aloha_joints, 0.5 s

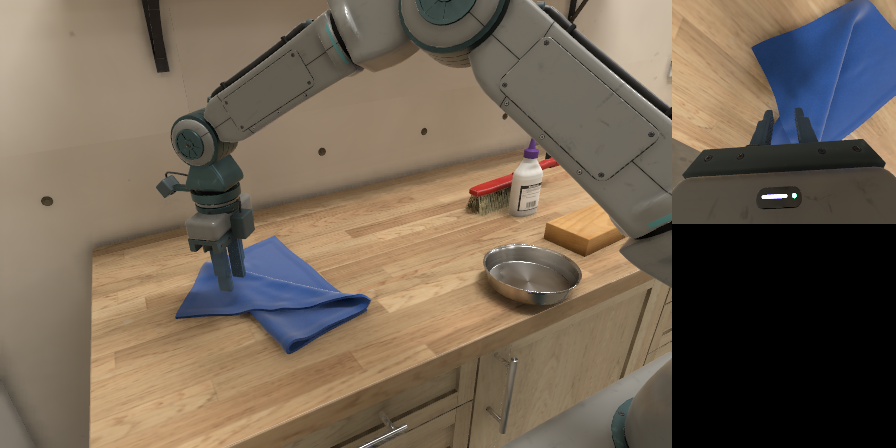R joints -18 46 25 78 -21 61 -1, 569 329 69, -1 -1 -100, 74 -68 0, 30. Torso joints 556. Camera -39 426 442, 81 -38 -44, -44 -90 -5
[-0.314, 0.806, 0.436, 1.359, -0.358, 1.064, -0.019, 0.27, 0.556]

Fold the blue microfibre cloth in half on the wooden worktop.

[-0.443, 1.048, 0.471, 0.910, -0.425, 1.274, -0.282, 0.27, 0.556]
